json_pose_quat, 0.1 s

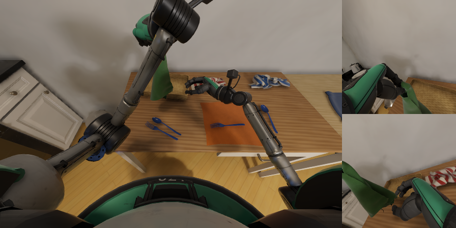R 497 -80 1014, 10 91 -39, 99 -11 -1, 29, tips 15 25 124, 23 69 125, 6 69 125, -10 40 65, -21 39 59. L 512 47 1191, 50 0 -86, -66 -64 -39, 0, tips 16 -37 126, 23 -48 125, 8 -47 126, -10 -43 56, -22 -42 51. Base. Head 0 52. Camera 95 0 1376, 58 0 -82, 0 -100 0
{"right": {"position": [0.497, -0.080, 1.014], "rotation": [0.370, -0.622, -0.557, -0.408], "gripper": 0.029, "thumb": [0.015, 0.025, 0.124], "index": [0.023, 0.069, 0.125], "middle": [0.006, 0.069, 0.125], "ring": [-0.010, 0.040, 0.065], "little": [-0.021, 0.039, 0.059]}, "left": {"position": [0.512, 0.047, 1.191], "rotation": [0.111, -0.875, 0.408, -0.236], "gripper": 0.000, "thumb": [0.016, -0.037, 0.126], "index": [0.023, -0.048, 0.125], "middle": [0.008, -0.047, 0.126], "ring": [-0.010, -0.043, 0.056], "little": [-0.022, -0.042, 0.051]}, "base": [0.000, 0.000, 0.000], "head": [-0.001, 0.906]}

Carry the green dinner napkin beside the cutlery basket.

{"right": {"position": [0.509, -0.070, 1.014], "rotation": [0.403, -0.578, -0.595, -0.386], "gripper": 0.030, "thumb": [0.015, 0.024, 0.124], "index": [0.023, 0.070, 0.125], "middle": [0.006, 0.070, 0.125], "ring": [-0.010, 0.040, 0.067], "little": [-0.021, 0.039, 0.060]}, "left": {"position": [0.512, 0.048, 1.191], "thumb": [0.016, -0.059, 0.118], "index": [0.021, -0.039, 0.122], "middle": [0.005, -0.039, 0.120], "little": [-0.021, -0.041, 0.052]}, "head": [0.000, 0.905]}
